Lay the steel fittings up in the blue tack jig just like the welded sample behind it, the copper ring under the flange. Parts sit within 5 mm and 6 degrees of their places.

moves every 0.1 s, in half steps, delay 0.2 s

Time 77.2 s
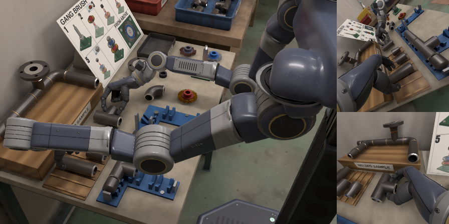C544 R454716475475572435407500536032t515524624i524570625m506571625r490541558l478541552e567685480 L432700408500600499468499405048t515485624i523422625m506422625r490459566l478461560e495656380

R500490491520500491500r500502499
R500490491522500490500t503523493
R500490491523500492500
R499490489523500492500
R499490489523500492500t503525492
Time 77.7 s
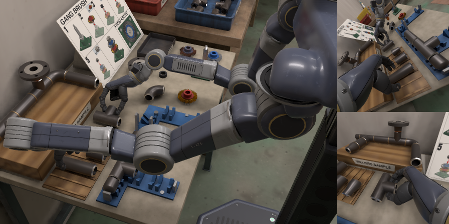C544 R454714474480583448407500536032t515524624i523570625m505571625r490543556l478542551e566685479 L432700408500600499468499405048t515485624i523422625m506422625r490459566l478461560e495656380

R499492489523500492500
R497492490523500492500
R497492490523500492500
R497492490523500492500
R496490489523500492500
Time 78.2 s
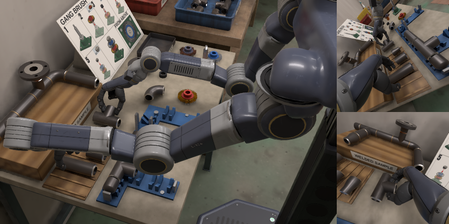C544 R453712472486593467407499536032t515524624i523570625m505571625r490543556l478542551e562683478 L432700408500600499468499405048t515485624i523422625m506422625r490459566l478461560e495656380

R496490489523500492500
R498492488523500492500
R498492488523500492500
R498492488523500492500
R498494488523500492500
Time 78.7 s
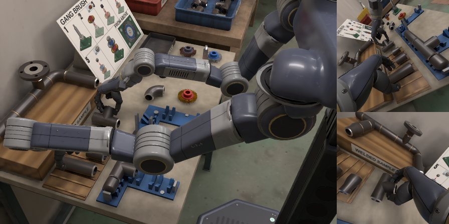C544 R452710470494599488406498535032t515524624i523570625m505571625r490543556l478542551e556681477 L432700408500600499468499405048t515485624i523422625m506422625r490459566l478461560e495656380

R497494486523500492500
R497494486523500492500
R497494486523500492500
R498496488523500492500 L503500501
R496496489521500493500
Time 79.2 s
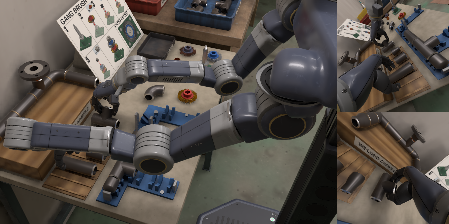C544 R451709467502600509406498535032t515524624i523570625m505571625r490543556l478542551e549677474 L432700408500600499468499405048t515485624i523422625m506422625r490459566l478461560e495656380

R498496488521500493500
R498498488523500492500
R498498488523500492500m500486495
R498498488521500493500
R497498490519500494500
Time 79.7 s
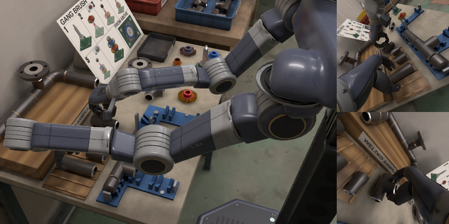C544 R450708464509595530406498534032t515524624i523570625m505571625r490543556l478542551e543672470 L432700408500600499468499405048t515485624i523422625m506422625r490459566l478461560e495656380

R499498494513500495500
R501498497508500498500
hold
hold
hold
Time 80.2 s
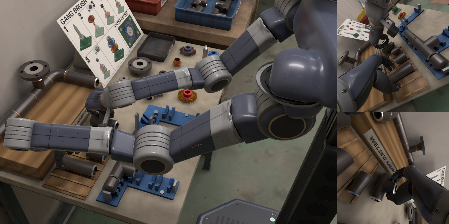C544 R450708462514589544406498534032t515524624i523570625m506571625r490543556l478542551e538667466 L432700408500600499468499405048t515485624i523422625m506422625r490459566l478461560e495656380

hold
hold
R502500503
hold
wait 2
R502498499503498498500
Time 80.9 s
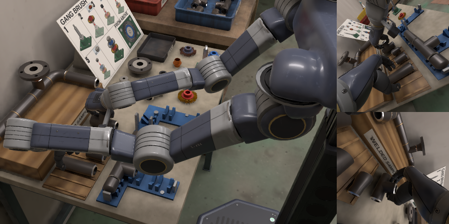C544 R450708462514589544406498534032t515524624i523570625m506571625r490543556l478542551e538667466 L432700408500600499468499405048t515485624i523422625m506422625r490459566l478461560e495656380

R503496496508496498500
R503496494514494497500
R502494492518492495500
R504490491516488496500
R510486492514484497500
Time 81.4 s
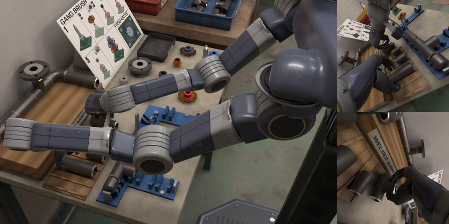C544 R449707461514585551405498531032t516524624i524570625m506571625r490543556l478542551e537666465 L432700408500600499468499405048t515485624i523422625m506422625r490459566l478461560e495656380

R514478497512480498500
R519472496512474500500
R520468496512470500500t500525492
R522468495512470500500
R522470495509470500500
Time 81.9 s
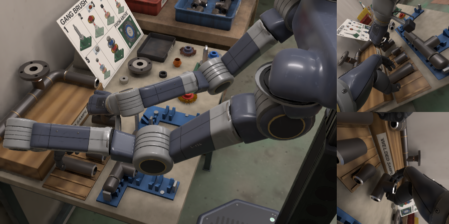C544 R452703460505577563401497511032t517524624i524570625m506571625r490543556l478542551e540670467 L432700408500600499468499405048t515485624i523422625m506422625r490459566l478461560e495656380

R523476496509470500500t499524493
R523476496509468500500e530520529
R526476497507468501500
R529476498504470500500
R531478499503470501500
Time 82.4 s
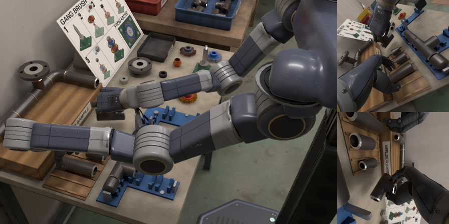C544 R457696459485571569402498481032t516524624i524570625m506571625r490543556l478542551e549677474 L432700408500600499468499405048t515485624i523422625m506422625r490459566l478461560e495656380

R533478498501468502500
R536480498500468500500
R536480498500468500500
R534480499500468500500t498524493i499489498m500487495
R534480499500468500500
